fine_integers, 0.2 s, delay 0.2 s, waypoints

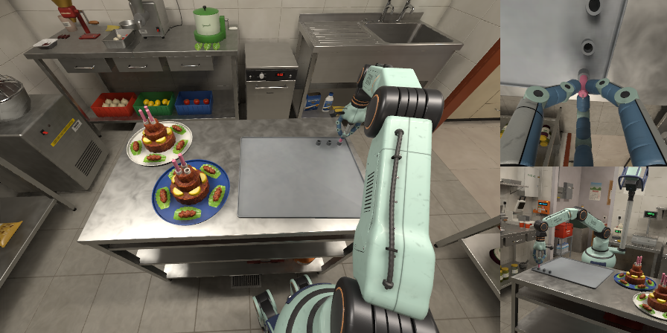R 506 -410 925, 0 0 -100, 73 -68 0, 8, tips 0 -13 147, 10 6 147, -11 6 147. Base. Head -20 52. Camera 45 185 1497, 59 -21 -78, -34 -94 0
50625,-41026,92457,28774,12602,-14,847,0,-1275,14682,1013,556,14730,-1097,579,14701,0,0,0,-3421,8992

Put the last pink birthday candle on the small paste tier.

50626,-41029,92933,28775,12602,-15,0,0,-834,14519,367,195,14387,-419,227,14364,12,-21,1,-3456,8985
